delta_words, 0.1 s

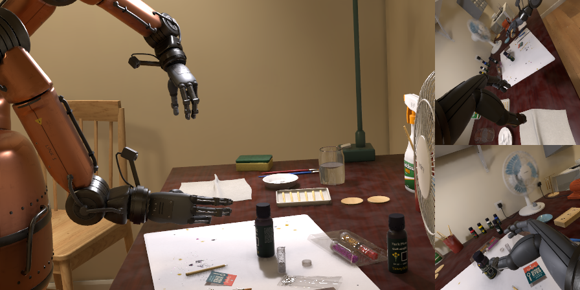R -36 366 1219, 74 25 62, 65 -1 -76, 56, tips 13 5 104, 20 74 105, 5 73 105, -9 34 56. L -103 279 1680, 0 100 0, -50 0 86, 60, tips 13 -3 104, 20 -76 105, 5 -76 105, -8 -34 55. Camera 503, -2 21 98, 100 8 0

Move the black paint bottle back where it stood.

R left 2 up 4 near 2 tipaway 0 close 1t500500500i500500500m500500500r500500500 L right 0 open 1t500500500i500500500m500500500r500500500
